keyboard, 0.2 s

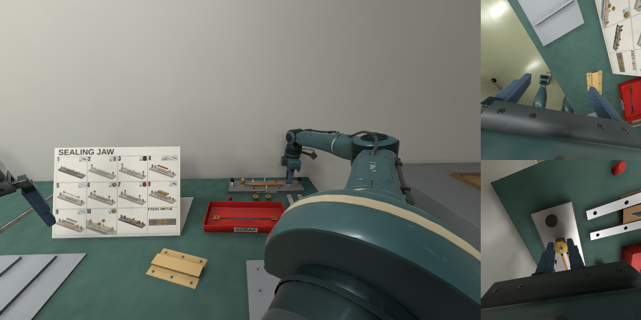R 228 430 625, 1 100 -1, -4 -1 -100, 24. L -378 223 156, 0 100 0, 63 0 78, 110. Base. Head -51 28. Camera 1311, 0 47 88, 100 0 0

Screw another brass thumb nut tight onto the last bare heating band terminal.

R> q24 z15
